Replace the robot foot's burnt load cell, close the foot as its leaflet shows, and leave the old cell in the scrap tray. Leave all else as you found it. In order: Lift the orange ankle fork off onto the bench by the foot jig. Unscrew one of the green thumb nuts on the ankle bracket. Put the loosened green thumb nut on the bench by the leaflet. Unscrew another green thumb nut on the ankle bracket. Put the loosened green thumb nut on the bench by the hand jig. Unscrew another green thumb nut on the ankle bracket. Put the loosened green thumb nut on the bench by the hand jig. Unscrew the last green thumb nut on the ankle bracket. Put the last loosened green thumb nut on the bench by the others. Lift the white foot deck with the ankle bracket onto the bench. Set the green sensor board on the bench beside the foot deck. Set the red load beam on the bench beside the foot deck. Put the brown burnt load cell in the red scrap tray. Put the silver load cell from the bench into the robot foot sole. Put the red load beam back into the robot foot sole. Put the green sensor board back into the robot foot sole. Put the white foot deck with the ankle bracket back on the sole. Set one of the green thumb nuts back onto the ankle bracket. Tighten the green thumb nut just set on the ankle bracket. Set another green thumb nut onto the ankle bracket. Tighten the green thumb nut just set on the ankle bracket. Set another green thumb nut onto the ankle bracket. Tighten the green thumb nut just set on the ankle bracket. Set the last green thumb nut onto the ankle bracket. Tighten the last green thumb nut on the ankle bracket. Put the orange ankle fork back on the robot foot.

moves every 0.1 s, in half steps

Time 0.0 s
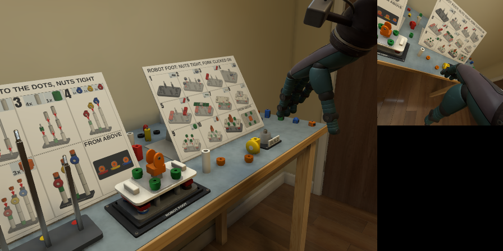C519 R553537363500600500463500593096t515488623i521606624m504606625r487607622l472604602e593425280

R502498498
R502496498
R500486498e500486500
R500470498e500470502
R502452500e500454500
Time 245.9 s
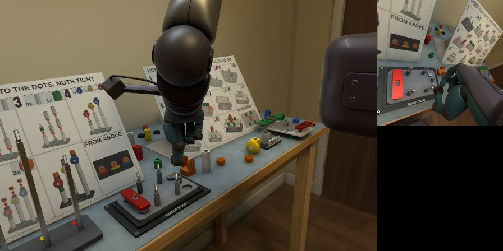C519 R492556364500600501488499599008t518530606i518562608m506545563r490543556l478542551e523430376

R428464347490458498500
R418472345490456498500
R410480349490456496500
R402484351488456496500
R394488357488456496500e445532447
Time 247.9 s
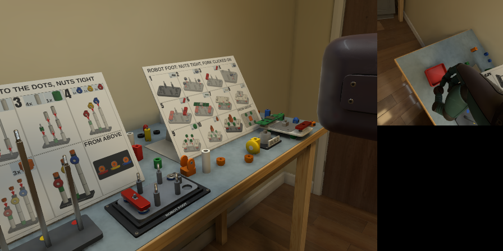C519 R406555284525596491411526536008t518530606i518562608m506545563r490543556l478542551e487468331

hold
hold
B504500501
B516501502
B530502503
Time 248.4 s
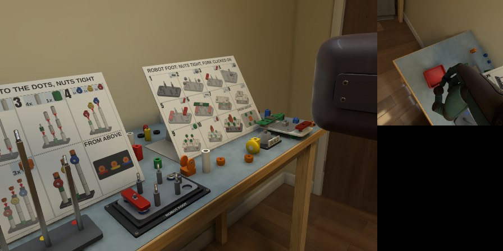C519 R404555285524597491410525536008t518530606i518562608m506545563r490543556l478542551e485468332

B537503504
B533503504
B520501502
hold
hold
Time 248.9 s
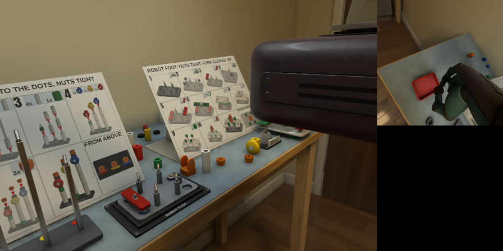C519 R395555292524597491410526535008t518530606i518562608m506545563r490543556l478542551e475467341

hold
hold
hold
hold
hold
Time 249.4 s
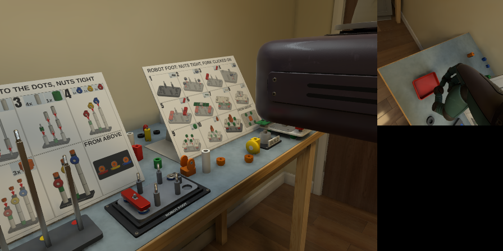C519 R395556292524597491410526535008t518530606i518562608m506545563r490543556l478542551e475468340

R504500500
R502518500
R502540500
R502556498
R502558498
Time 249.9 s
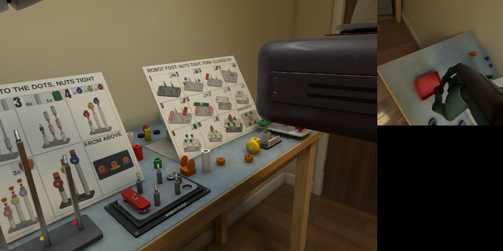C519 R394562292524597491410526535008t518530606i518562608m506545563r490543556l478542551e475471339

R502542500
hold
hold
hold
hold
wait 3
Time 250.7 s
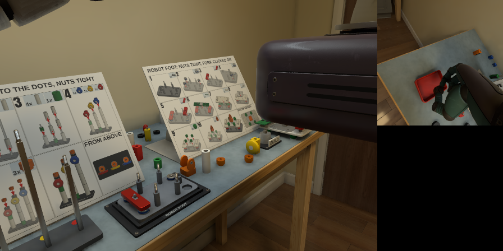C519 R394566292524597491410526535008t518530606i518562608m506545563r490543556l478542551e475475338

R504496498
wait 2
R502522498498498502500
R502546496
R502564496
R500562496500498500500
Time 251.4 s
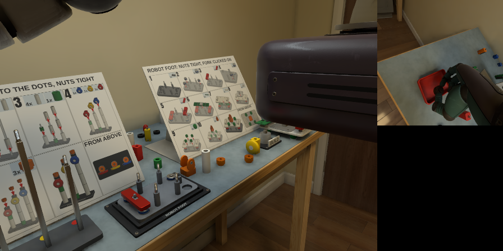C519 R394573291524597490410526534008t518530606i518562608m506545563r490543556l478542551e475479337

R502556500
R502546500
R504530500
hold
hold
